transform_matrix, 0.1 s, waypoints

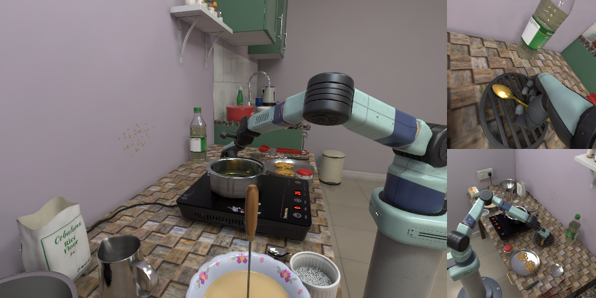R 660 -122 22, 8 9 -99, 73 -68 0, 15, tips 17 26 107, 17 68 108, 7 44 74, -10 40 66, -21 39 59. Camera 381 789 380, 30 -91 -27, -95 -31 0
matrix: 0.676 0.732 0.084 0.660 0.727 -0.681 0.087 -0.122 0.121 0.002 -0.993 0.022; gripper: 0.015; thumb: 0.017 0.026 0.107; index: 0.017 0.068 0.108; middle: 0.007 0.044 0.074; ring: -0.010 0.040 0.066; little: -0.021 0.039 0.059

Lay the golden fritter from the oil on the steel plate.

matrix: 0.676 0.732 0.084 0.660 0.727 -0.681 0.087 -0.122 0.121 0.002 -0.993 0.058; gripper: 0.022; thumb: 0.016 0.020 0.107; index: 0.016 0.074 0.107; little: -0.021 0.039 0.058
